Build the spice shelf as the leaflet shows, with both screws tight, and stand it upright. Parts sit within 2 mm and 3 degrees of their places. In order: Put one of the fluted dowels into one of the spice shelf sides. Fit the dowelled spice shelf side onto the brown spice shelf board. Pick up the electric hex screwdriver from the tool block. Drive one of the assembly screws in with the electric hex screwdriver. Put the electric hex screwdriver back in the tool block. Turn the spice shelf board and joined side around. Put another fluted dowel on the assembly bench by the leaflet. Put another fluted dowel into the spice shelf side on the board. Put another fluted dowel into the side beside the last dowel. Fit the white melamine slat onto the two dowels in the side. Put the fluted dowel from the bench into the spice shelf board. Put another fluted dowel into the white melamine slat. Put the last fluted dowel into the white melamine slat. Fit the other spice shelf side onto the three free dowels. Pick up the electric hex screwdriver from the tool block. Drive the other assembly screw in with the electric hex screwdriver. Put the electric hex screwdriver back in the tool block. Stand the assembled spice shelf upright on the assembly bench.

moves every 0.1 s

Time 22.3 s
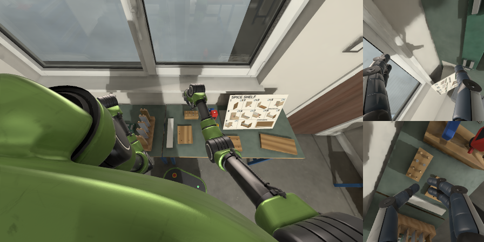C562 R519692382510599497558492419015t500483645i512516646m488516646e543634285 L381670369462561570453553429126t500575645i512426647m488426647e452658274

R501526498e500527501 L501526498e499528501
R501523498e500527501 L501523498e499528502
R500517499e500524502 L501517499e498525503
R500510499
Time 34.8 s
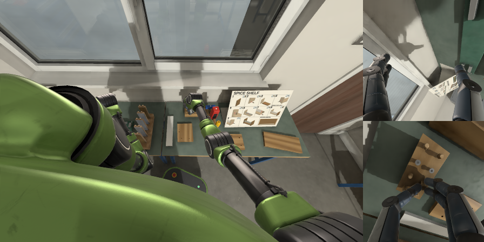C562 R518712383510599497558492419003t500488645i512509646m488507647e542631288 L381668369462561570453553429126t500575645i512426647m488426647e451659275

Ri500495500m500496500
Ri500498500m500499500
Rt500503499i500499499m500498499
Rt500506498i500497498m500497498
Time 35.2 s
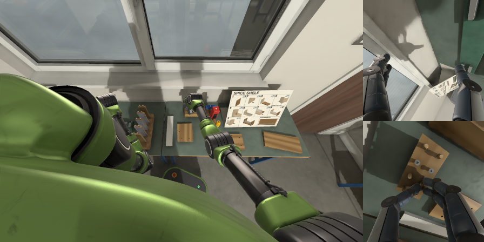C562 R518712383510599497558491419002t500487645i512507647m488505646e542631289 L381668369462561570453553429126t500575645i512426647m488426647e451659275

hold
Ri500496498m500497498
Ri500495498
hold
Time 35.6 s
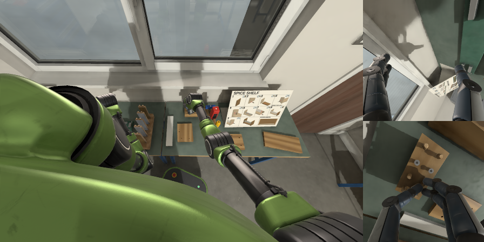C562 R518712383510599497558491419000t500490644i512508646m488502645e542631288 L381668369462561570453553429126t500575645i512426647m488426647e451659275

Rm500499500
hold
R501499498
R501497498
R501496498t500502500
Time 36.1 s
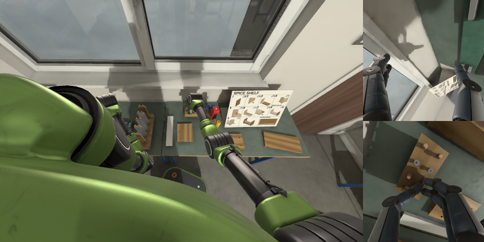C562 R519712382510599496558491419000t500490644i512507646m488502645e542631288 L381668369462561570453553429126t500575645i512426647m488426647e451659274

R501494498t500500501i500497499m500501501
R501493498m500502501
R501492499
R500489499t500502499m500500501
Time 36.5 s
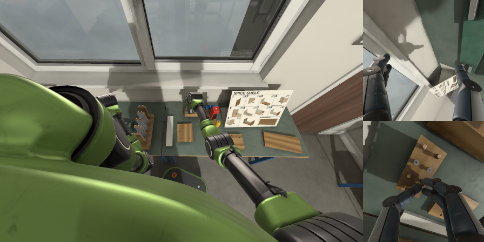C562 R519710382510599496558491419000t500489645i512507646m488503646e542632288 L381668369462561570453553429126t500575645i512426647m488426647e451659275

R500485499
R500483498t500503499m500499500
R501483498
R501487498
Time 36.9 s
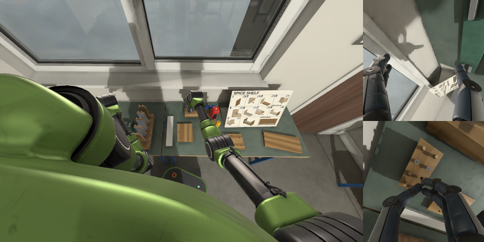C562 R519705382510599497559491419000t500489645i512507646m488502646e542634286 L381668369462561570453553429126t500575645i512426647m488426647e451659274

R501492498i500497499
hold
hold
hold
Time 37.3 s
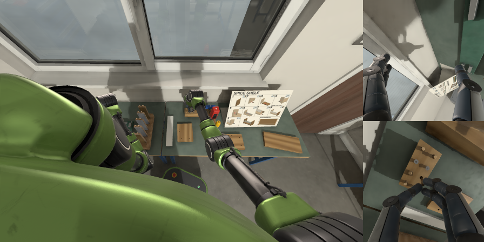C562 R519704382510599496558491419000t500489645i512507646m488502646e542634286 L381668369462561570453553429126t500575645i512426647m488426647e451659274

R496499488500497500500
R492499475500495500500
R485500454500491500500
R479500437500489500500
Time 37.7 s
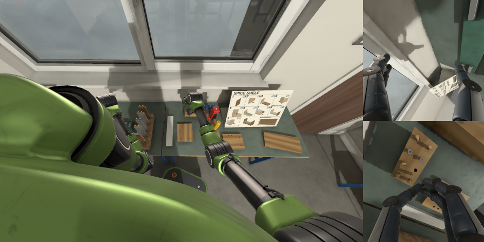C562 R516704374511599497563491423000t500489645i512507646m488502646e542639280 L381668369462561570453553429126t500575645i512426647m488426647e451659274

R475501423500486500500
R474501417500485500500t500503499i500496499m500499500
R473501415500485500500t500504498i500495498m500499499
R473501417499485500500m500498499
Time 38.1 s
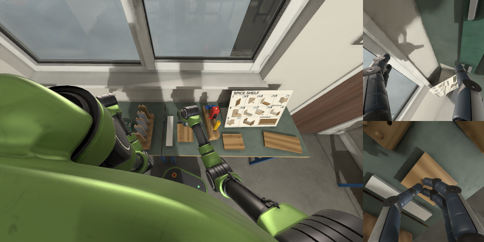C562 R507705349511599500575492434000t500490645i512507647m488502646e544652259 L381668369462561570453553429126t500575645i512426647m488426647e451659275

R476501427499487500500t500505498i500494498
R481502440499489500500m500498499
R487507458499492500500
R492513473
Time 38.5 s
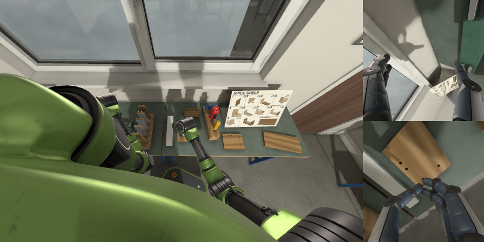C562 R501706331511599500582491443000t500491645i512507647m488501645e547657244 L381668370462561570453553429126t500575645i512426647m488426647e451659275

R496519485t500502499i500495498m500499500
R498521493
R499517496
R500510498t500502500i500496498m500501500
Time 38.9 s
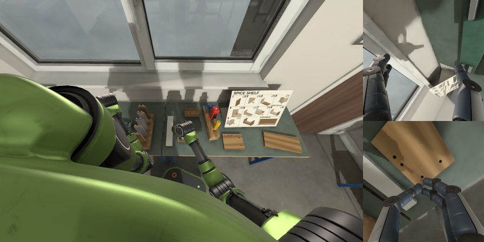C562 R500712329511599500582491444000t500490645i512507647m488501645e547658241 L381668369462561570453553429126t500575645i512426647m488426647e451659275

Rt500501500
hold
Rt500502499i500497499
hold
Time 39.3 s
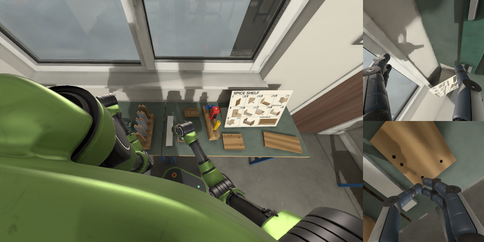C562 R500713329511599500582491444000t500489645i512507647m488502645e547658241 L381668369462561570453553429126t500575645i512426647m488426647e451659275

R501500499
R502504499500500501500
R503508499
R503508499
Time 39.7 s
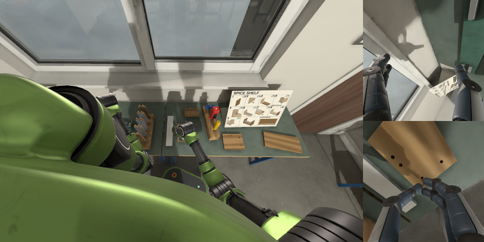C562 R500714329511599500582491444000t500490645i512507647m488502645e548658241 L381668369462561570453553429126t500575645i512426647m488426647e451659275

R502504499500500501500
hold
hold
hold
R500501499
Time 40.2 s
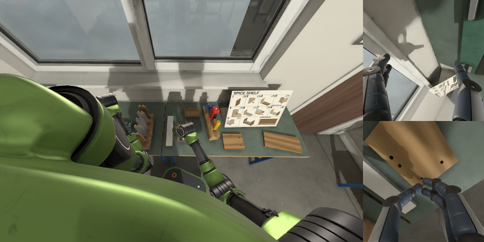C562 R501715329510600500582492444000t500490645i512507647m488502645e548658241 L381668369462561570453553429126t500575645i512426647m488426647e451659275

R500502499
R500503499
R501503499
hold
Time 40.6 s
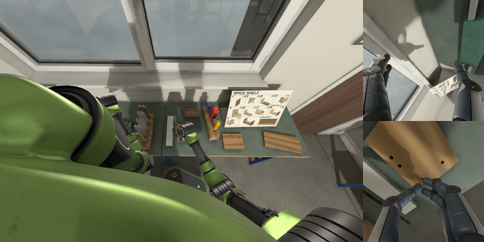C562 R500716329510600500582492444000t500490645i512507647m488502645e548658241 L381668370462561570453553429126t500575645i512426647m488426647e451659275

R501502499
R501502499500500501500i500495498m500499500
Rt500503499
Ri500494497m500498499
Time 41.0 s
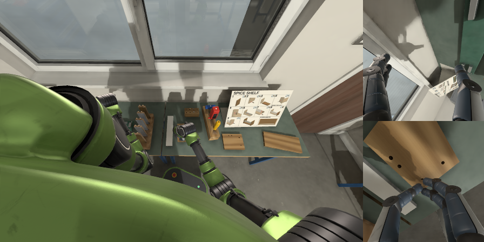C562 R501716329509600500583492444000t500490645i512507647m488502646e548658241 L381668370462561570453553429126t500575645i512426647m488426647e451659275

Rt500504498m500498499
R500500499i500494497
R500499499500500498500
R500498499501500497500t500504499
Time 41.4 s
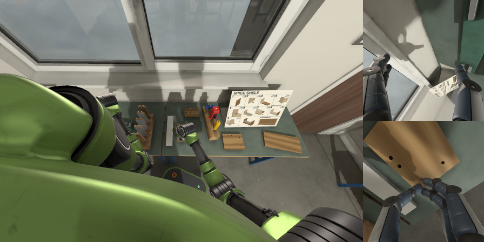C562 R501716329510600500582492444000t500490644i512507646m488501645e548658241 L381668370462561570453553429126t500575645i512426647m488426647e451659275

R499498499501500495500
R499499500502500493500
R499501500
R500503499
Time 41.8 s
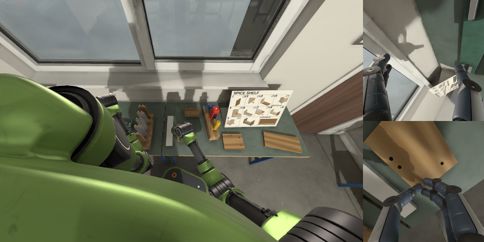C562 R500716329516599501582487444000t500490645i512507646m488501645e547657242 L381668369462561570453553429126t500575645i512426647m488426647e451659275

R501503499
hold
hold
hold
R500502499
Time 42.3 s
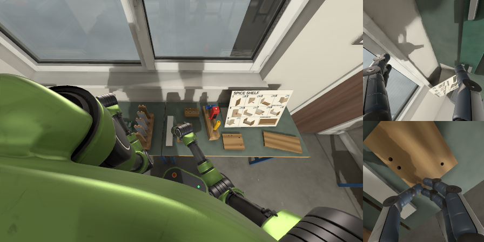C562 R500717329516599501582487444000t500490645i512507646m488501645e547657242 L381668369462561570453553429126t500575645i512426647m488426647e451659275

R500504499
hold
hold
hold
hold
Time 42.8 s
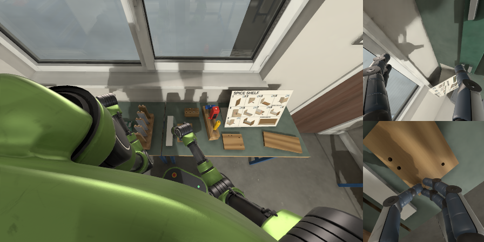C562 R500718329517599501582487444000t500490645i512507646m488501645e546657242 L381668370462561570453553429126t500575645i512426647m488426647e451659275

Rt500502499i500497499
Rt500499500i500499500m500499500
Rt500498500i500502500m500502500
Rt500497500i500503500m500503500
Rt500496500i500504500m500505500
Rt500494500i500506500m500511501
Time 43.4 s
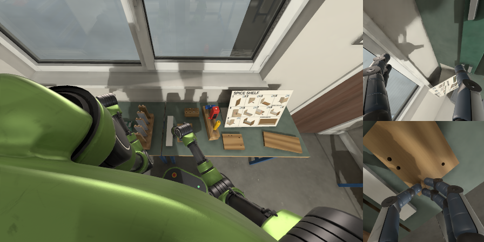C562 R500718329517599501582487444002t500487645i512510646m488503645e546657242 L381668369462561570453553429126t500575645i512426647m488426647e451659275

Rt500496500m500511501
Ri500504500m500509501
Rt500500501m500506501
Rt500500501
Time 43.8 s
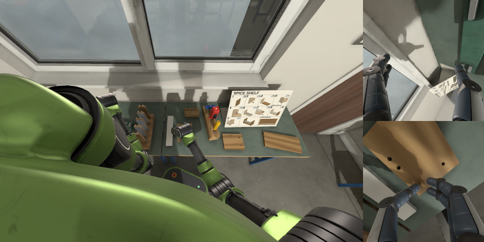C562 R500718329516599501582487444014t500484645i512515646m488514646e546657242 L381668369462561570453553429126t500575645i512426647m488426647e451659275

hold
hold
R501495499
R501489499
R502485498
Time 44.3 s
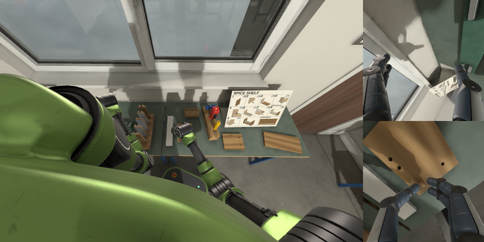C562 R500717329516599501582487444015t500483646i512515646m488515646e547657242 L381668369462561570453553429126t500575645i512426647m488426647e451659275

R505485497
R509489496
R512494496
R511499496
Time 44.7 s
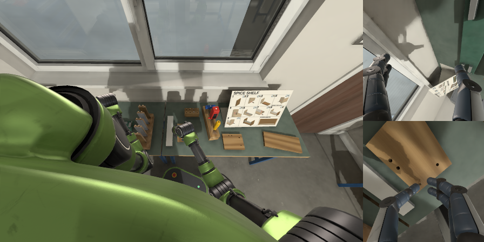C562 R502713328516599501582487444015t500483646i512515646m488515646e548658241 L381668369462561570453553429126t500575645i512426647m488426647e451659275

R507504497
R504508498
R503513498
R503515497
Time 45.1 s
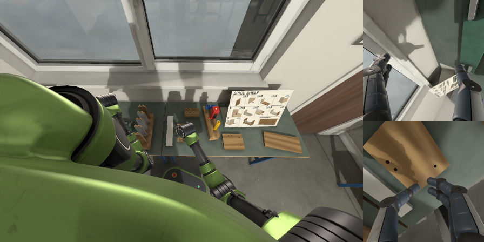C562 R504714329516599502582488444014t500484645i512515646m488515646e548658240 L381668370462561570453553429126t500575645i512426647m488426647e451659275

R504517496
R505517496t500498501
hold
R506514495
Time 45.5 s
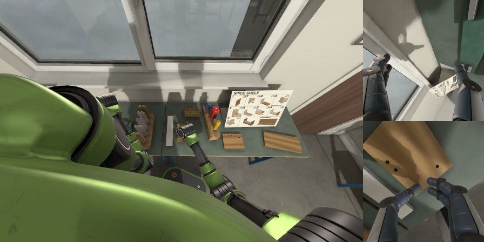C562 R504716329515599503582489444012t500486644i512515646m488515646e549658240 L381669370462561570453553429126t500575645i512426647m488426647e452659275

R506513495t500496503
Rt500495503
hold
Rt500494504
hold
Rt500493504
R505509495t500493504
R504502496t500492504
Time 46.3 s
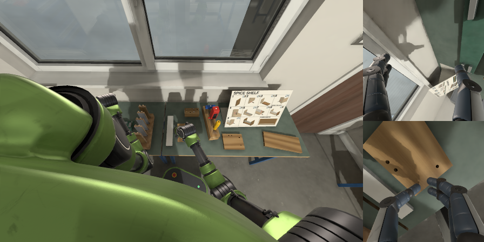C562 R504716329515599503582490444013t500485644i512515646m488515646e549658240 L381668370462561570453553429126t500575645i512426647m488426647e452660276

R503494497t500492504
R502485498t500493504
R501478499
R500472499t500501500
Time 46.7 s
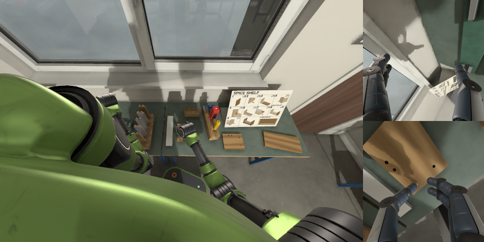C562 R504712328516599502582488444020t500478649i512515646m488515647e548658239 L380668369462561570453553429126t500575645i512426647m488426647e451659275

R500476498t500505497
R500484498
R500492499
hold
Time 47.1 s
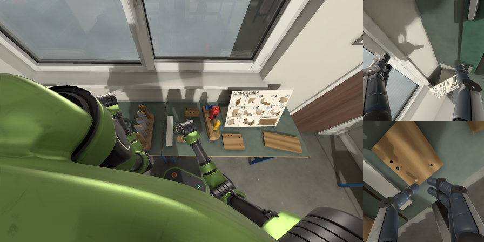C562 R504706328516599501582487444016t500483646i512515646m488515647e548658240 L381668370462561570453553429126t500575645i512426647m488426647e451659275

Rt500501500
hold
hold
R502500507499493502500t500492500i500509500m500509500
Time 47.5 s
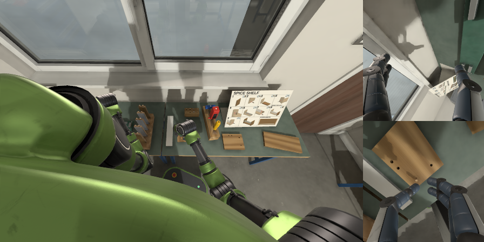C562 R504706328516599501582487444015t500483646i512515646m488515647e548658240 L381668369462561570453553429126t500575645i512426647m488426647e451659275

R504501516498484504500t500483500i500517500m500517500
R508503530497472507500t500476500i500524500m500524500
R511504540496463510500t500473500i500528500m500528500
R512504543496461511500t500472500i500529500m500529500
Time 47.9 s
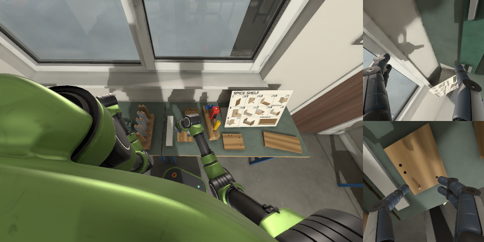C562 R506707337509600501595492471067t500457646i512541647m488541647e547656248 L381668370462561570453553429126t500575645i512426647m488426647e451659275

R510504539497465510500t500471500i500529500m500529500
R507507528498474508500t500475500i500524500m500524500
R505512517499483505500t500482500i500517500m500518500
R503518508t500489499i500511499m500511499
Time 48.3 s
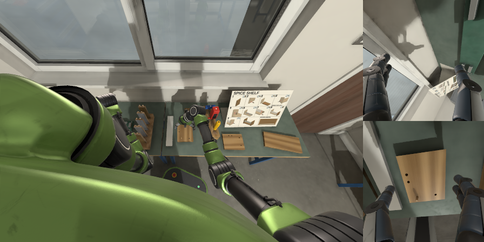C562 R508710346501600500600499499125t500428647i512570647m488570647e547651261 L380668369462561570453553429126t500575645i512426647m488426647e451659275

R502522503
R501518501
Rm500501500
Ri500501500
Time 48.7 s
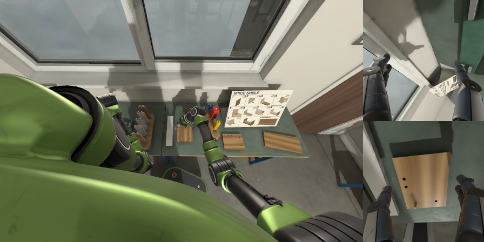C562 R508716347500600500600500501126t500425646i512573647m488574647e547650263 L381668369462561570453553429126t500575645i512426647m488426647e451659275

R500501499500500500500
hold
hold
R500508499
R500516499
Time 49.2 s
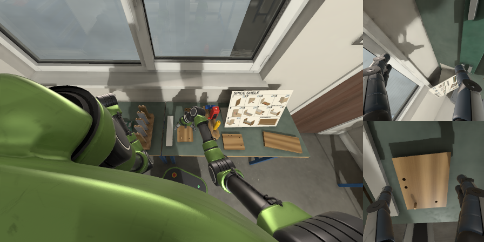C562 R508716347500600500600500501126t500425646i512574647m488574647e547650264 L381668369462561570453553429126t500575645i512426647m488426647e451659275

R500522499
R500522499
R500516499
hold
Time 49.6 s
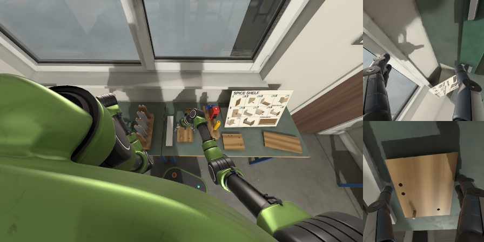C562 R508723347500600499600500501126t500425646i512574647m488574647e546649265 L381668369462561570453553429126t500575645i512426647m488426647e451659275

hold
hold
hold
Rt500505500i500495500m500495500
hold
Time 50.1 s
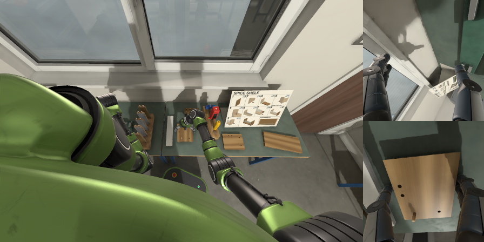C562 R508724347500600500600500501126t500426646i512573647m488573647e546649265 L381668369462561570453553429126t500575645i512426647m488426647e451659275

Ri500495500
Rt500504500i500496500m500496500
Rt500504500i500495500m500496500
Ri500500499m500496500
Rt500506502i500495502m500495502
Rt500525504i500481504m500482504
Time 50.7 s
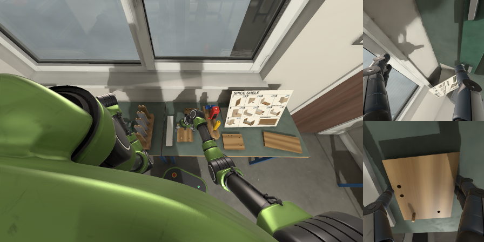C562 R508724347500600500600500501118t500432646i512567647m488567647e546649265 L381668369462561570453553429126t500575645i512426647m488426647e451659275

Rt500543502i500466504m500467504
Rt500548499i500462502m500462502
Rt500548498i500461501m500461501
Ri500460501
R501494499
R501483499t500546499m500460502
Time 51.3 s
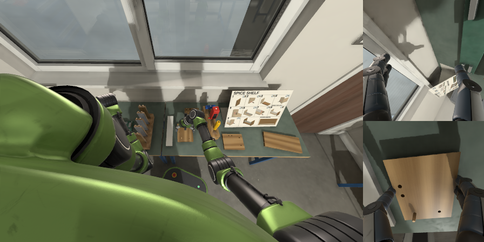C562 R508724347501600500600499501113t500436646i512566647m488566647e546649265 L381668369462561570453553429126t500575645i512426647m488426647e451659275

R500473499
R500466499
R500470499
R500479499
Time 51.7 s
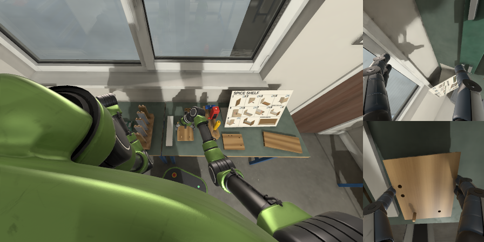C562 R508715347500600500600500501113t500436646i512566647m488566647e547650263 L380668369462561570453553429126t500575645i512426647m488426647e451659275

hold
hold
hold
hold
R505488500501500507500 L509492504505499496500
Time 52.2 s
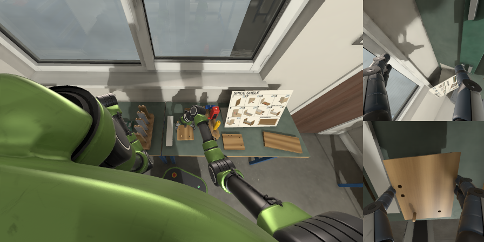C562 R508713347500600500600500501113t500436646i512566647m488566647e547650263 L381668369462561570453553429126t500575645i512426647m488426647e451659275

R509477502501500514500 L519485510511498490500
R517459504502501526500 L535473517520496481500
R524445506502502535500 L549464519526494473500
R529434507502503543500 L561457517530492464500
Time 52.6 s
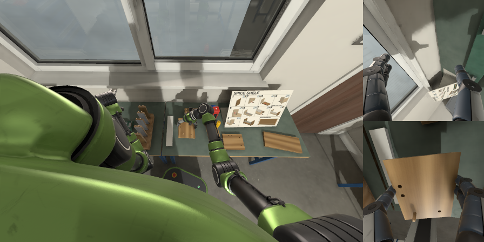C562 R512703348478598502598522500113t500436646i512566647m488566647e552651261 L389662374468554578466571438126t500575645i512426647m488426647e452659275

R532427508503503547500 L569455513530490457500
R533425509503503550500 L574456507526488452500
R533424509503503551500 L576460503521488449500
R532424510503503551500 L579467501515488446500
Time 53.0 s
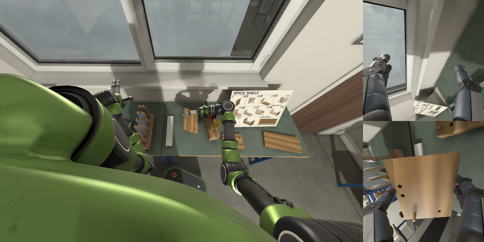C562 R520679351432573506573568499113t500436646i512566647m488566647e561651262 L411648378480540589514591462126t500575645i512426647m488426647e453660273

R531424510503503551500 L581474501509488444500
R530424510503504551500 L584482501502489443500
R529425509503504551500 L586489500496490443500
R527428508503503549500 L587496501490492443500
